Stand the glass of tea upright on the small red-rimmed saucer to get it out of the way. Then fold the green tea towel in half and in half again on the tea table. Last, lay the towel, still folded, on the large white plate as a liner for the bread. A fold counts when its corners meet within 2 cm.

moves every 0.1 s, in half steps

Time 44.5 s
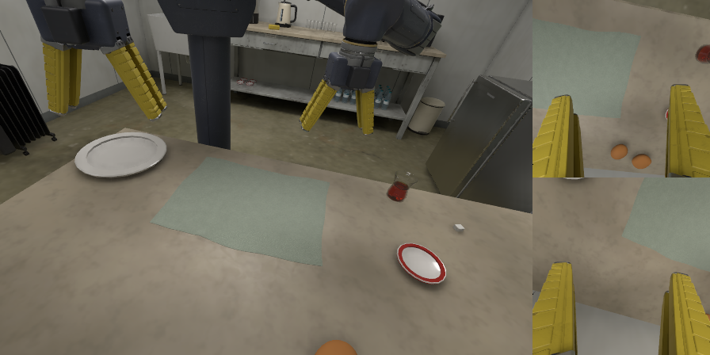C538 R442545344500600500600500504110e361492370 L545559376500600500600500504110e600514441

hold
L513504501500502500500
L532508503497508501493
L554512506496512500500
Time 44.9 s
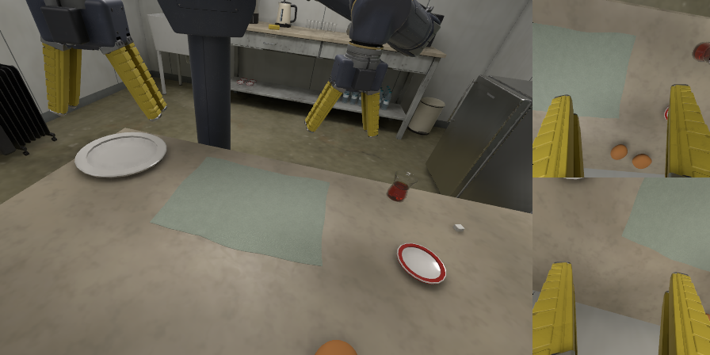C538 R442545344500600500600500504110e361492370 L549560377500600499600500500109e602515443

L576518506494516499488
L593524507493522501500e527528568
L607526509493524501494e527528575
L613528509491526501500e525522574
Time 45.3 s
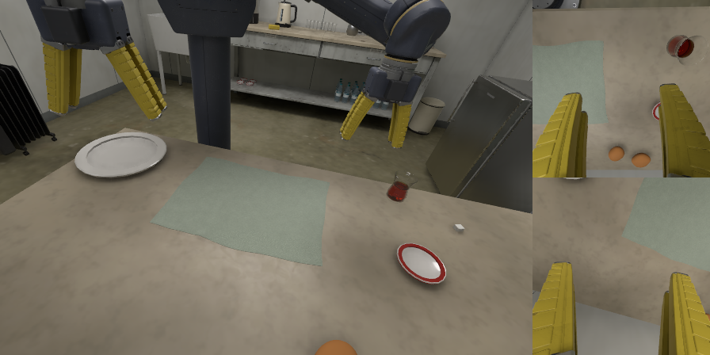C538 R443545344500600500600500504110e361492370 L571565378498600494599501484093e608519457

L613528509491526501492e522516570
L612532508491526501500e516516564
L607540509489528500500
L592548509491522501500
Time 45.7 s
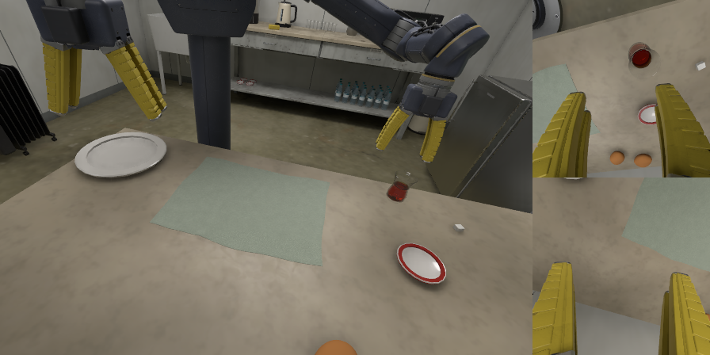C538 R442545344500600500600500504110e361492370 L595573380495599488593501464085e611523471

L573554507
L549552503
L528542501
L512526498
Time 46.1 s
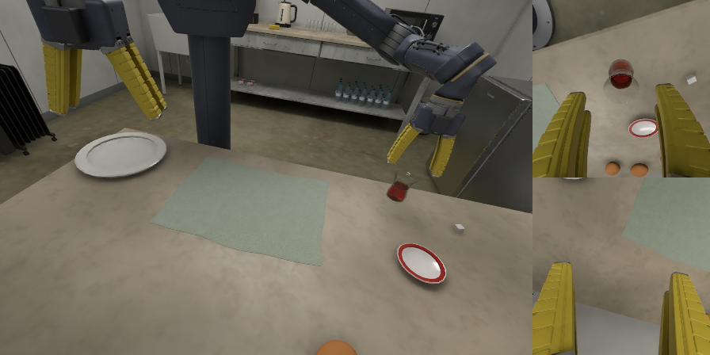C538 R442545344500600500600500504110e361492370 L605583381494599487592501462085e611527475

L503512499
hold
hold
L500518500500500500494
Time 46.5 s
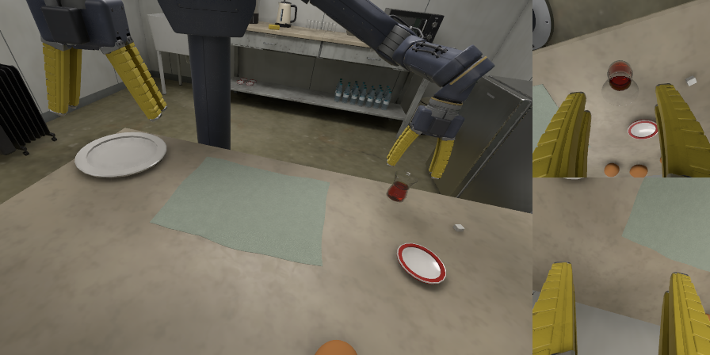C538 R442545344500600500600500504110e361492370 L605585381495599487592500462085e611527475

L500536500500500500487
L498546499
L500550500500500500483
L497544501
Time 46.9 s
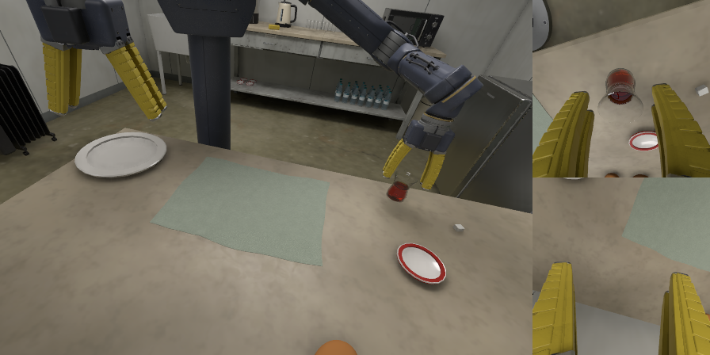C538 R442545344500600500600500504110e361492370 L605595381494599488592501462072e608532475

L500532500
L500516500
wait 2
L500500500500500500464
L500500500
hold
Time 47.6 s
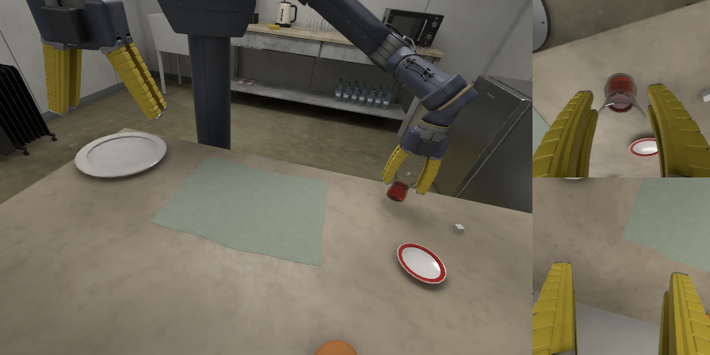C538 R442545344500600500600500504110e361492370 L605598381494599487592501462069e607534475

hold
hold
hold
hold
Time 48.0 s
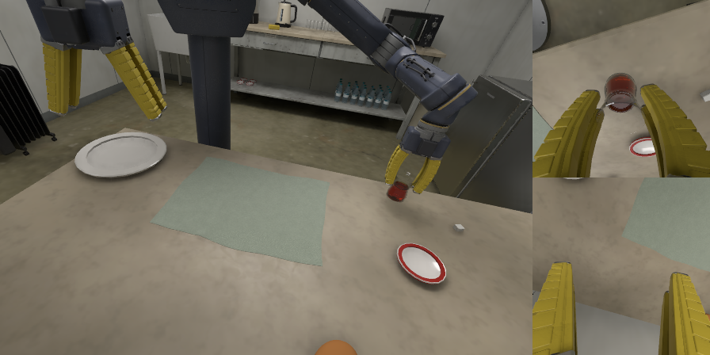C538 R442545344500600500600500504110e361492370 L605598381494599487592501462045e607534475

hold
hold
hold
hold
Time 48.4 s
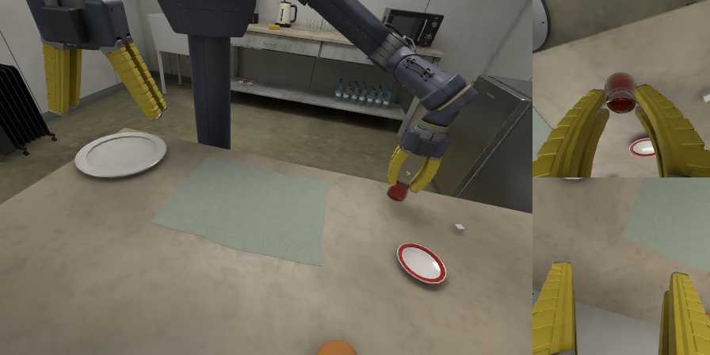C538 R442545344500600500600500504110e361492370 L605598381494599487592501462037e607534475

hold
hold
L500500500500500500494
hold
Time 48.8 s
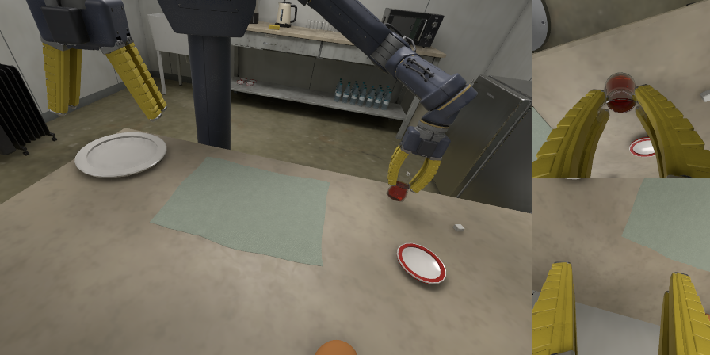C538 R442545344500600500600500504110e361492370 L605598381494599487592501462037e607534475

hold
hold
L500486500
L499472497
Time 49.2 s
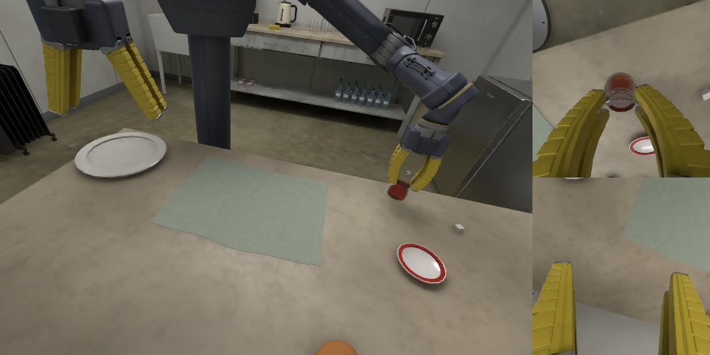C538 R443545344500600500600500504110e361492370 L604597381494599487592501462037e607533475

L498458488
L497454477
L494464454e485500452
L489480430
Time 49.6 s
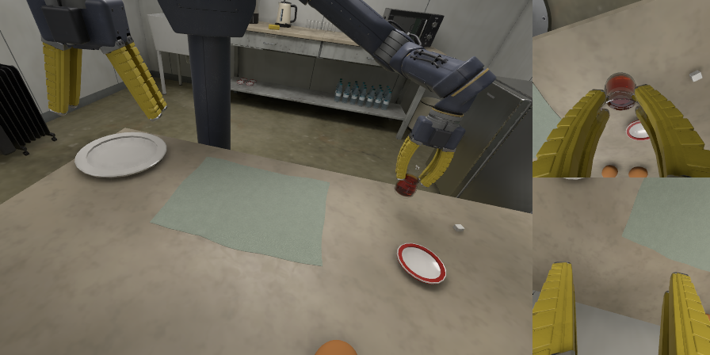C538 R443545344500600500600500504110e361492370 L603588374494599487592501462037e607531469

L485492418
L487496414499500497500
L486498411
L486500411
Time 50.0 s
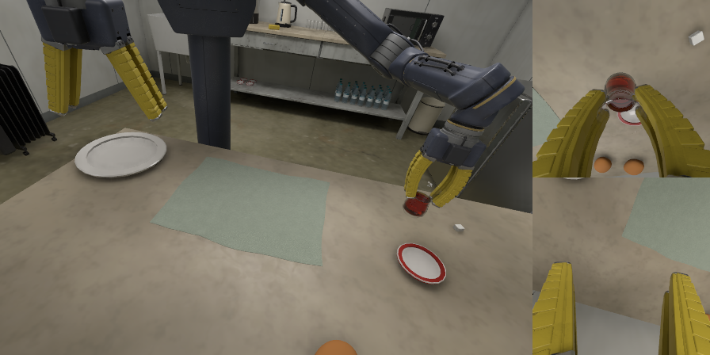C538 R443545344500600500600500504110e361492370 L600587354494599488592501462037e598532450

L485500413
L485498413
L486500416
L488502421
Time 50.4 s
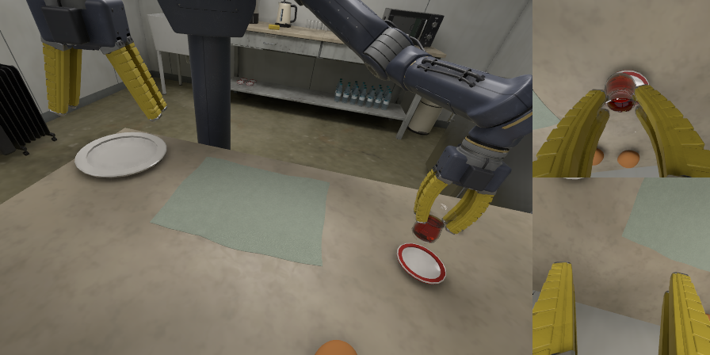C538 R442545344500600500600500504110e361492370 L597588336494599488592501462037e585528430

L490510437
L494518454
L498524475
L499524491
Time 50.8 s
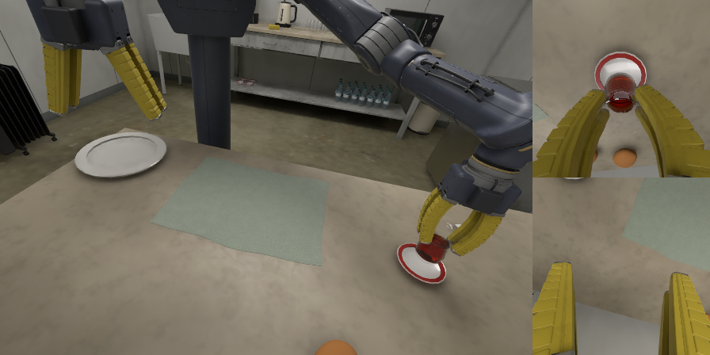C538 R442545344500600500600500504110e361492370 L596592327494599488592500462037e573522416

L501516498
hold
hold
L499500502
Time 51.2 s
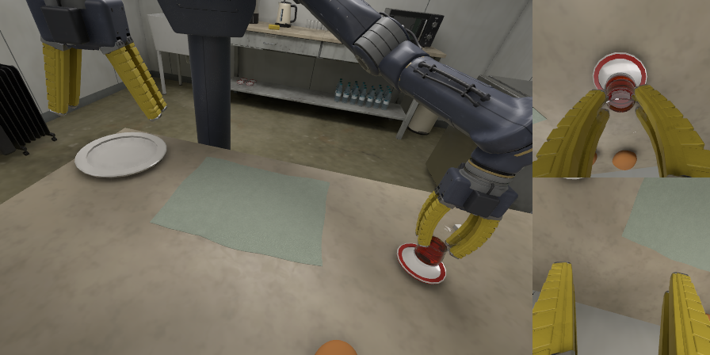C538 R442545344500600500600500504110e361492370 L596593327495599487592500462037e572522416

hold
hold
L500506500
L500512500
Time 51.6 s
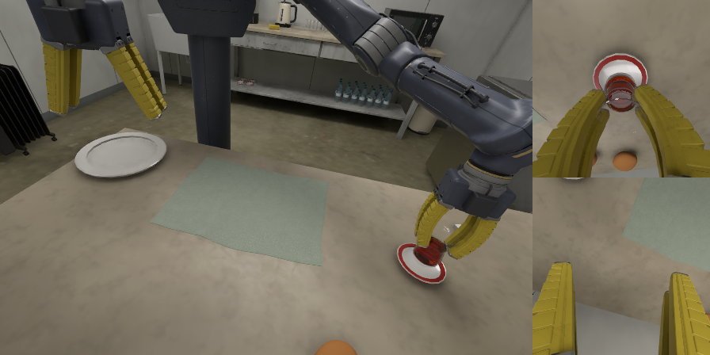C538 R442545344500600500600500504110e361492370 L596593327495599487592500462037e572522416

L499514502
L499514502
L498512499
L498508499500500500540
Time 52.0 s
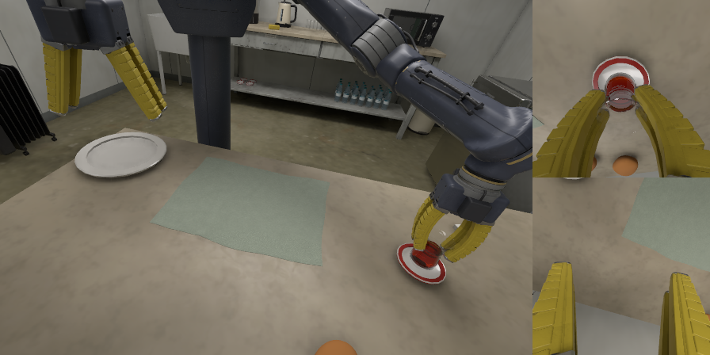C538 R442545344500600500600500504110e361492370 L596597328495599487592500462037e571523415

L500504500
hold
hold
hold
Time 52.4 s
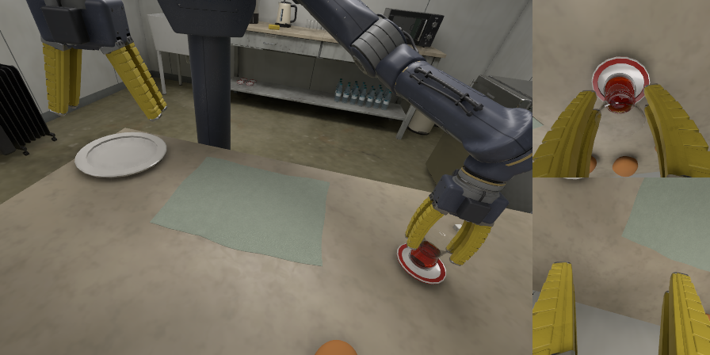C538 R442545344500600500600500504110e361492370 L596597328495599487592500462067e570523415

hold
hold
hold
hold
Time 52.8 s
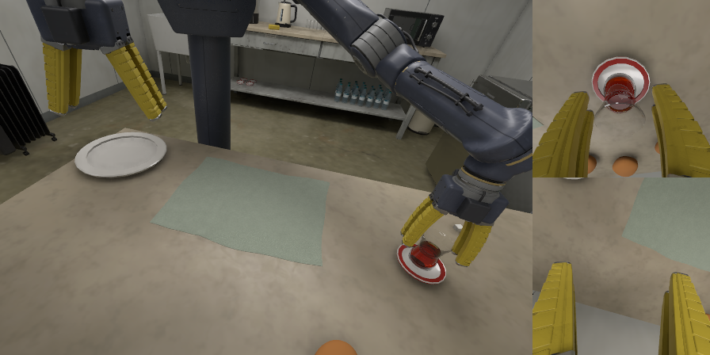C538 R442545344500600500600500504110e361492370 L596597328495599487592500462078e570523415

hold
R500510500500510500496 L500478500
R500520500500522500487 L497454501500502500497
R502532501500536500500 L491438501500506500497
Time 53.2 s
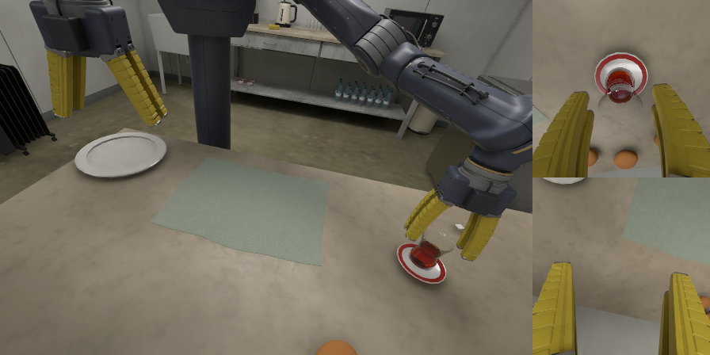C538 R442547344500600500600500496110e361494371 L596592328495599487592500461078e573523417

R502540501500546500476 L480436500501512498500
R502548501500554500500 L458456497503532499494
R503552499500556500475e505556509 L439484496503550497487
R503554499500558500500e506558511 L428498495504558495500
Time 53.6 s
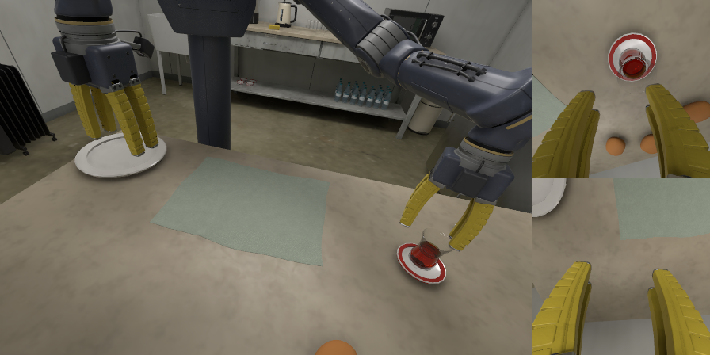C538 R443559344500600501588500453076e362504372 L585583327494599490578498437064e575523419

R502552501500558500489e506554511 L426502499504558495493
R504550502498558499500 L423502498504558495500
R504552502497558501485e504536510 L425504496504558495492
R502554501499558502500e503530508 L425502496504556495500
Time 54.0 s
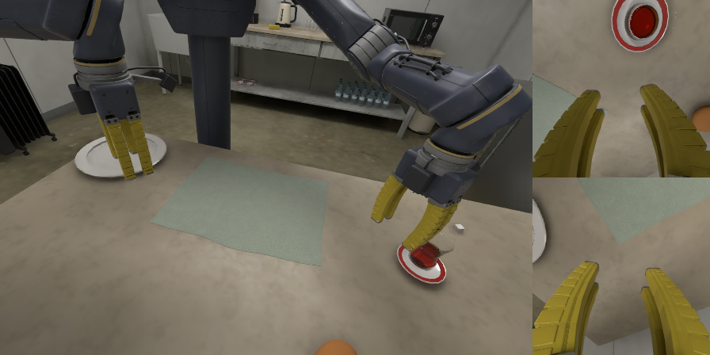C538 R444570344500600500559500419056e363514374 L569583327495600495542497409051e570526416

R502552501500558500485e503524508 L425502496504556495492
R502552501498558499500e502528510 L425502496502558494500
R502550501498558499485e503526508 L425504496502558494492
R504552502500558500500e504528510 L434510498504558495500
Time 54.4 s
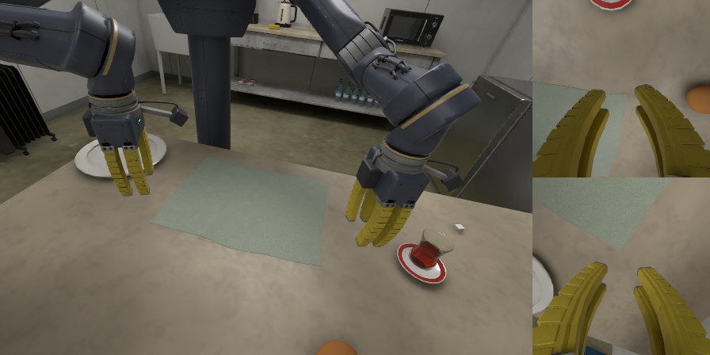C538 R444582344500600500518500402035e364520376 L552584326498600498499498400037e563528413

R504552500500558500485e506526507 L438520498504554495493
R506552502498556499500e506520507 L442542497502536496500
R506554501498552499500e508522508 L447562497500516500494
R508566501500532500500 L458572497
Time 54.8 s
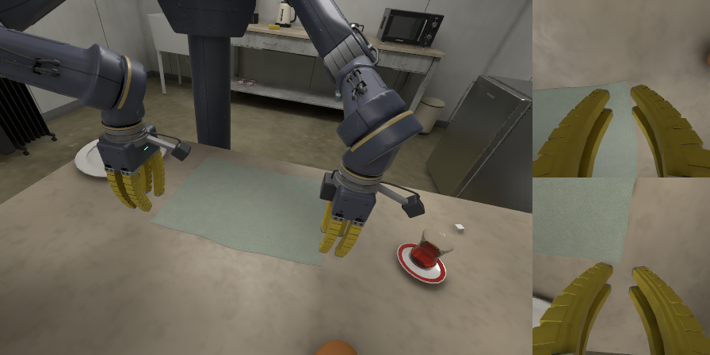C538 R446594344500600500478500403025e366525377 L540595325500600500476500403027e554532410

R510574502500510500500 L470572498500500500497
R512562503 L483558499
R508542501 L487538499
R504520502 L494518499
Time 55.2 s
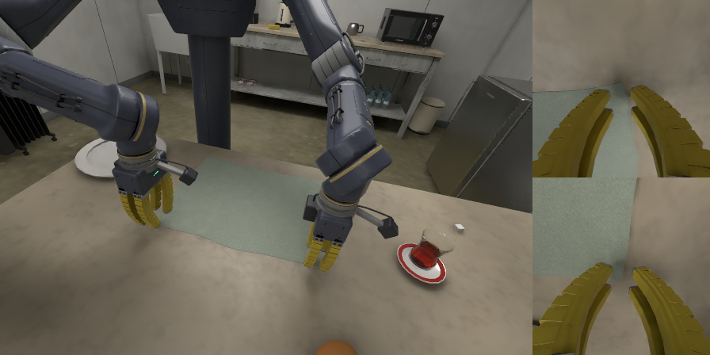C538 R447605345500600501476500403025e370533380 L536605325500600500476500403025e547535410

R502506501
hold
hold
R500508500 L500510500
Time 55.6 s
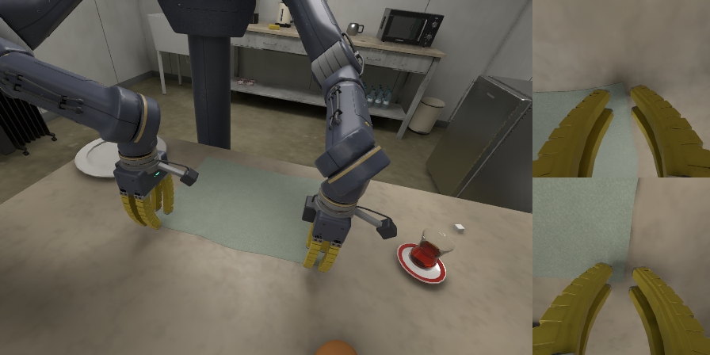C538 R448606345500600500476500403025e370533380 L536606325500600500476500403025e547536410

R498518499e502502501 L498518499
R498522499e503498499 L498522499
R500520500e501498498 L500520500
R500516500 L500518500
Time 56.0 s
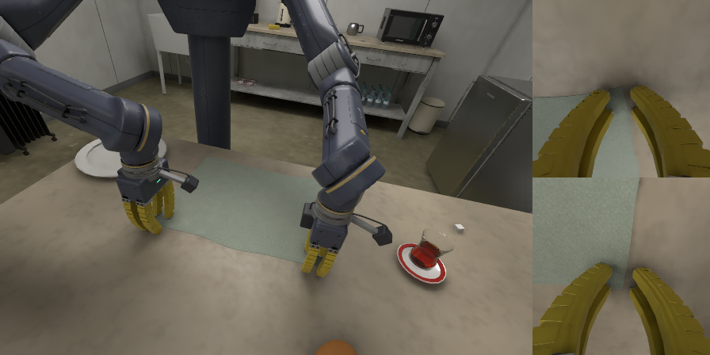C538 R447611345500600500476500403025e371533380 L536611325500600500476500403025e545536409

R498512499 L499514497500502500500
hold
R498508499
L499508502
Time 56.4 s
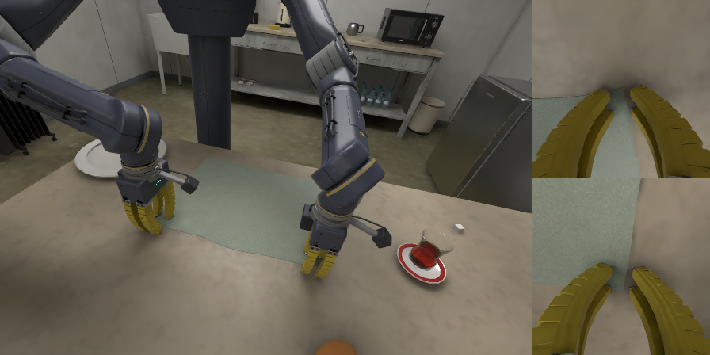C538 R448611345500600500476500403025e371533380 L536611324500600500476500403025e543536408

hold
R498508499500502500475 L499508502500500500474
L497508501
R496508500497500501500
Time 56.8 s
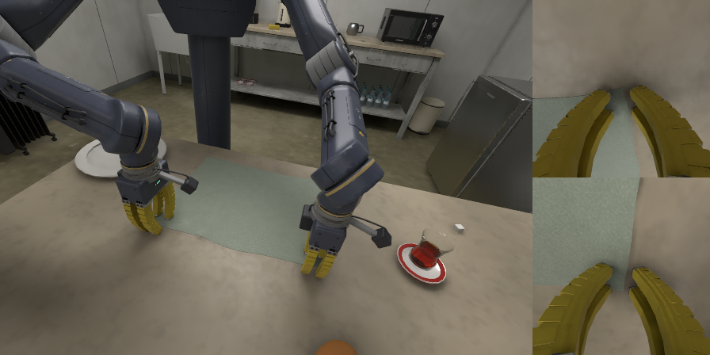C538 R447611345500600501476501403025e371534380 L536611324500600501476501403024e543536408

L497510501
R498510499
L500512500
R500510500500500500500
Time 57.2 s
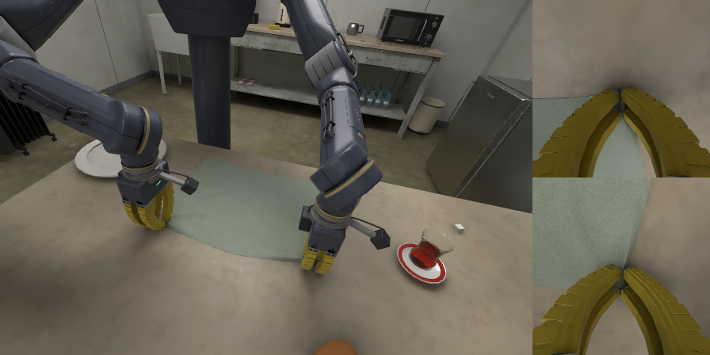C538 R447612345500600500476500403001e371534380 L535612324500600501475501403001e543536408

hold
hold
hold
hold
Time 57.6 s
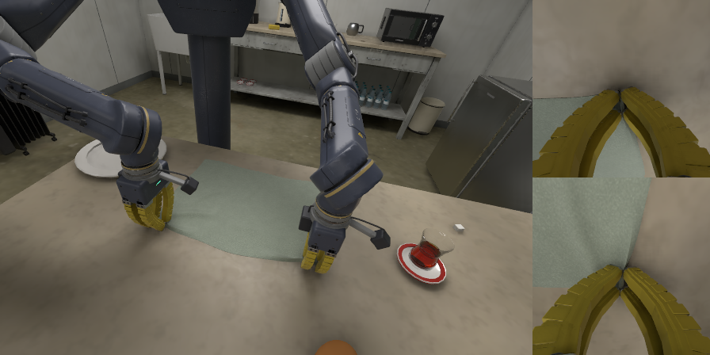C538 R447612345500600500476500403000e371534380 L535612324500600500476500403000e543536408

hold
hold
hold
hold
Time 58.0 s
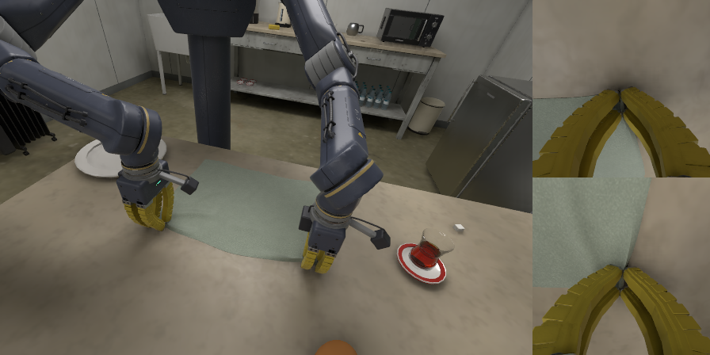C538 R447612345500600500476500403000e371534380 L535612324500600500476500403000e543536408

hold
R501494509 L504494510
R501478518 L507478520
R505462524 L507462525
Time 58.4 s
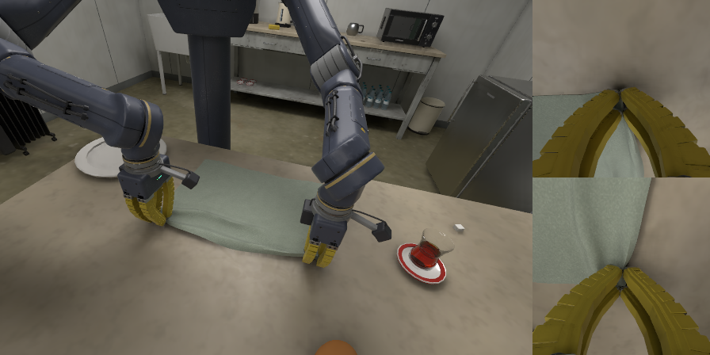C538 R448608347500600500476500403000e370533380 L536608327500600500476500403000e547538411

R506454527 L507452525
R505458524 L507458525e546500520
R506468518 L505468519
R502484510 L502480510
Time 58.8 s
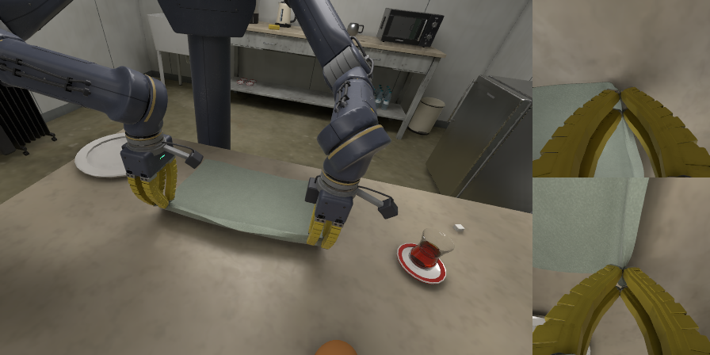C538 R449600352500600499476500403000e368529379 L537600332501600500476500403000e556538416

hold
R500500500
hold
hold
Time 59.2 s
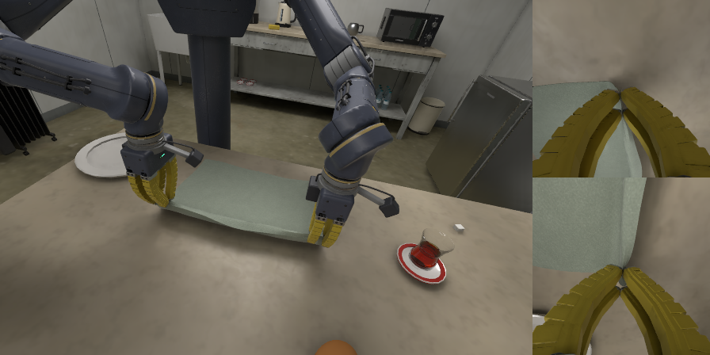C538 R449600352500600500476500403000e368528378 L537600332500600500476500403000e557538416

hold
hold
hold
hold
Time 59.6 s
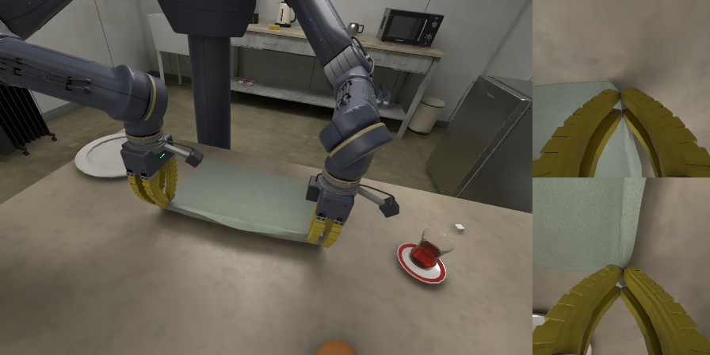C538 R449600352500600500476500403000e368528378 L537600332500600500476500403000e557538416

hold
hold
hold
hold
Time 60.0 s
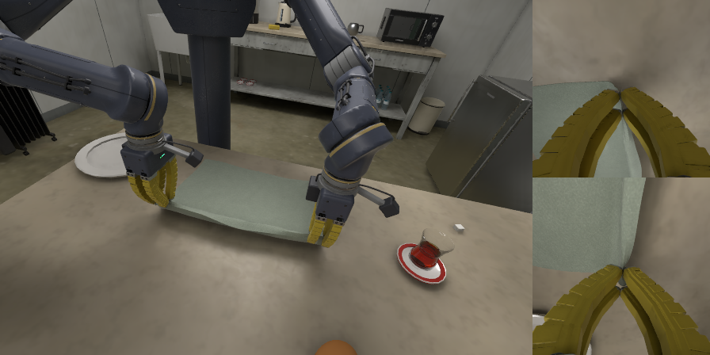C538 R449600352500600500476500403000e368528378 L537600332500600500476500403000e557538416

hold
hold
hold
hold
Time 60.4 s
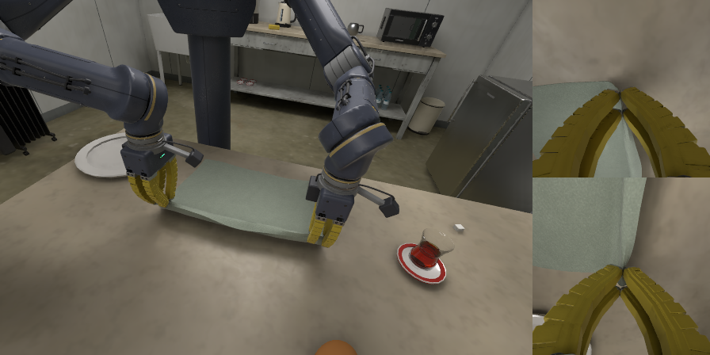C538 R449600352500600500476500403000e368528378 L537600332500600500476500403000e557538416

hold
hold
hold
hold
